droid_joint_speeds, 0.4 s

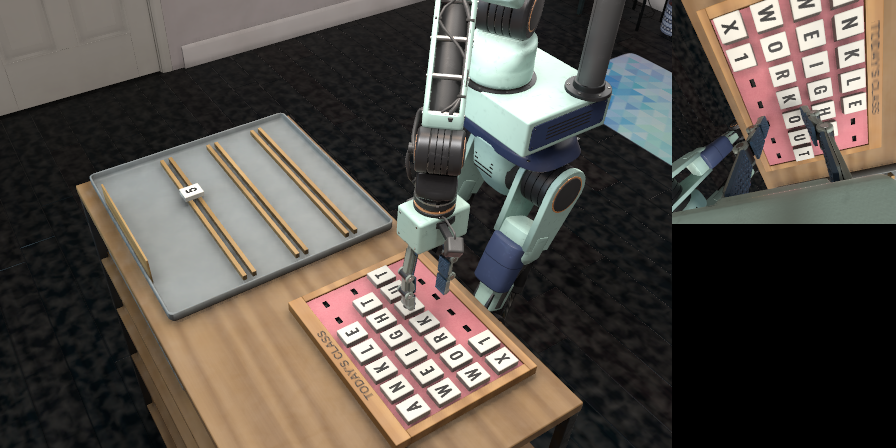R joints -28 40 13 104 -13 37 -42, 422 300 77, 0 1 -100, 100 -1 0, 58. Torso joints 407. Base. Camera 976 943 957, -38 -65 -66, -85 52 -1

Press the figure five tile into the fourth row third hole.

[0.49, -0.07, 0.02, 0.14, -0.02, -0.06, -0.44, 0.58, 0.000, 0.000, 0.000, 0.000]
